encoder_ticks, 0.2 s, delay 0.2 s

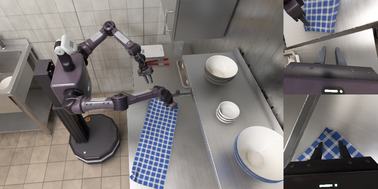R joints 100 10 -127 47 -43 24 -68, 746 -106 887, 37 21 -91, 49 -87 0, 42. L joints 112 38 -109 98 -52 10 -137, 584 68 980, 31 -39 -87, -86 28 -43, 25. Torso joints 669. Camera 463 -913 2172, 3 59 -81, 100 -8 -2
3187,2161,604,2579,1561,2319,1277,42,3318,2482,810,3162,1455,2165,494,25,669

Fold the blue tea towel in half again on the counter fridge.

3169,2144,599,2548,1569,2326,1274,42,3319,2482,810,3162,1455,2165,494,25,669
